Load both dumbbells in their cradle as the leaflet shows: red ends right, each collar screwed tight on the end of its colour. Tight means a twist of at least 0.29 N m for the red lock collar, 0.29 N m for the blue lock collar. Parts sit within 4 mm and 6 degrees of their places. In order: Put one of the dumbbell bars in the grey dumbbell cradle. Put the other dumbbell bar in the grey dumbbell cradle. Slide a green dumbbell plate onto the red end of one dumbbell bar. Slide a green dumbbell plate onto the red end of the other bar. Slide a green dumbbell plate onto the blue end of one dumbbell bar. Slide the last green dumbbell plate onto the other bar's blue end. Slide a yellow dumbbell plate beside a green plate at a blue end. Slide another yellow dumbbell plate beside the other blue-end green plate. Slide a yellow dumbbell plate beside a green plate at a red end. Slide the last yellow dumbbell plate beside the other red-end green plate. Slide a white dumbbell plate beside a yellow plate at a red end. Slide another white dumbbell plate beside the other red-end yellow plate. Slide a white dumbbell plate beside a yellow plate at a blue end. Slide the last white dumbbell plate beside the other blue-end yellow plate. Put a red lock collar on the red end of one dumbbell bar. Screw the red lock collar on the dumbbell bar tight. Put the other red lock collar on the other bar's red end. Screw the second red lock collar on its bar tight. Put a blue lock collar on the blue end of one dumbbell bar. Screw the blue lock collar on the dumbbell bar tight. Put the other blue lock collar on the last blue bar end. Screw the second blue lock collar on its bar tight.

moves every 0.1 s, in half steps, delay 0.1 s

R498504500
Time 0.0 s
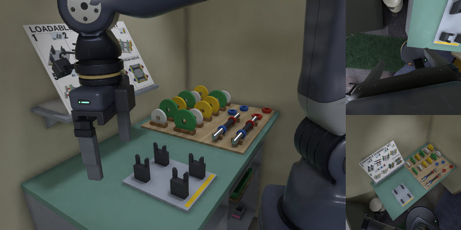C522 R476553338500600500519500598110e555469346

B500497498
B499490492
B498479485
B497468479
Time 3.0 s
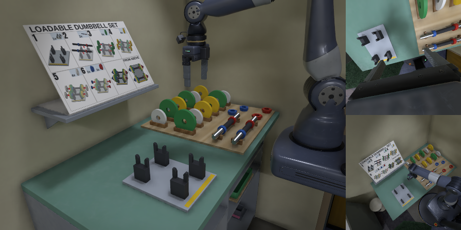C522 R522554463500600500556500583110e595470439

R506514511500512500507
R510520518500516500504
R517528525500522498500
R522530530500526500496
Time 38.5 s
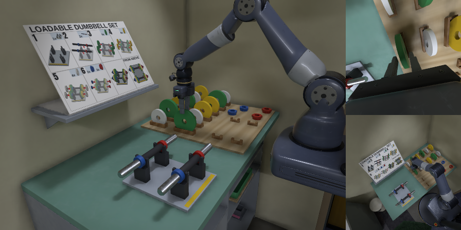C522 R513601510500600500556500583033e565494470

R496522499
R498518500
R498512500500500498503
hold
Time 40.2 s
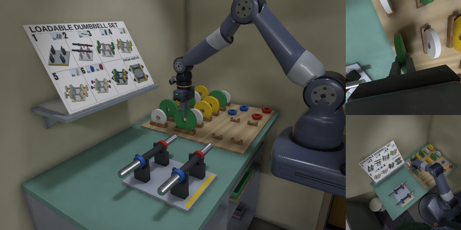C522 R513604510501600500556500583015e564495470

R495466491
R493468479
R493478467
R492488456
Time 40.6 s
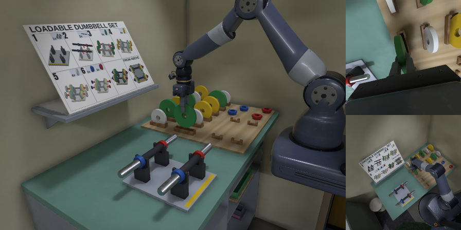C522 R513598507501600500556499583015e566492468

R492492444
R491496436
R492498434
R492500434
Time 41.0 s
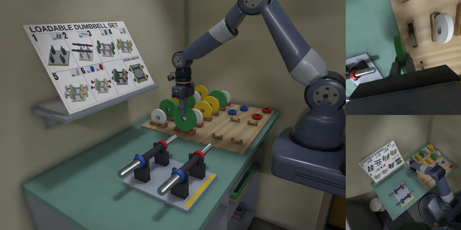C522 R512597494500600501556499583015e567488461

R489502436
R485506439
R484510443
R484514447
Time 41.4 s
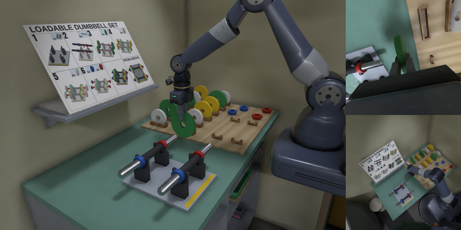C522 R510598481500600501556499583015e566487455

R482514455
R482512461
R483506467
R482502473
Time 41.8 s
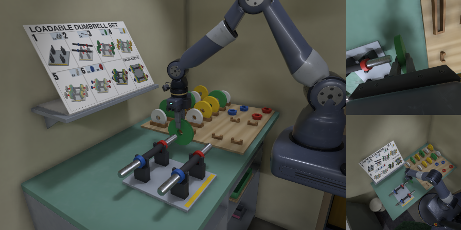C522 R507602471501600500556499583015e563488451

R483498479
R486498484
R491496491
R493496493
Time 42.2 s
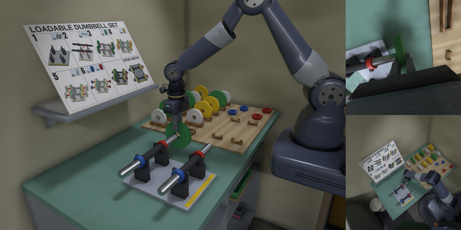C522 R504602467500600500556499583015e561489449

hold
hold
R498498500500502500500
hold
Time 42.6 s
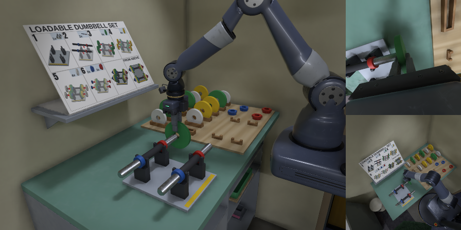C522 R504602466500600500556499583015e561489448

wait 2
R496496499
R494496497
R493498495
R491500493
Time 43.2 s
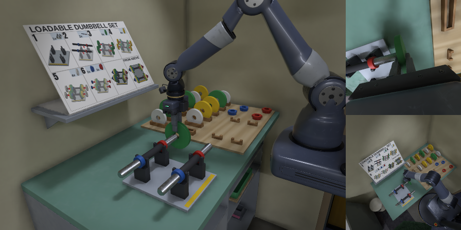C522 R504602466500600500557500582015e561489448

R489498492
R489496490
R491496491
R491498491
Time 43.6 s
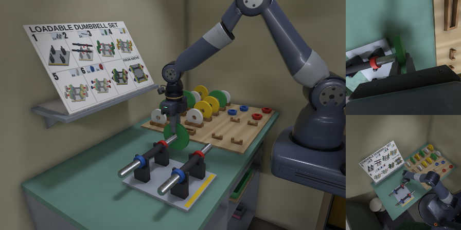C522 R502603464500600500557500582015e560489447

R489496492
R489496490498500500500
R491498491
R491498491
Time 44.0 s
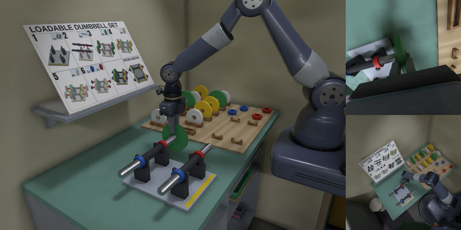C522 R501602462500600500557500582015e559490447

R491496491
R491496491
R491498491
R489498490
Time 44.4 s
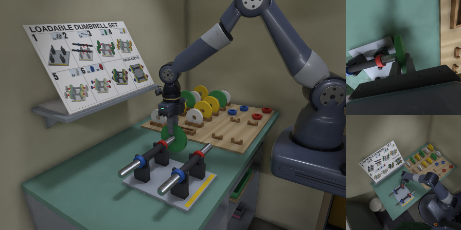C522 R500602460500600500557500582015e559490446

R489498490500500500500
R489496490
R491496491
R491496491
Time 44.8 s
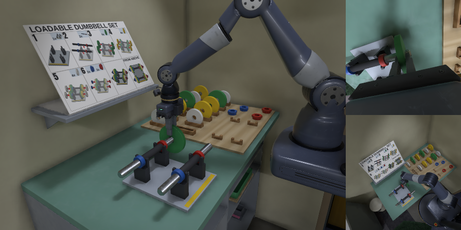C522 R498602458500600500557500582015e558491445

R491498493
R489498492
R489498490
R491498491
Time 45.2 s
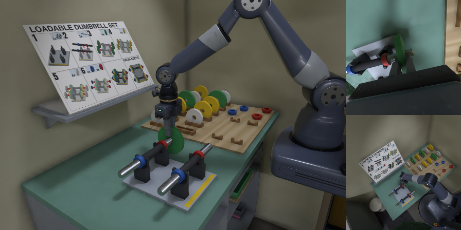C522 R497603457500600500557500582015e557491444

R491498491
R489498490
R489498490
R491496491
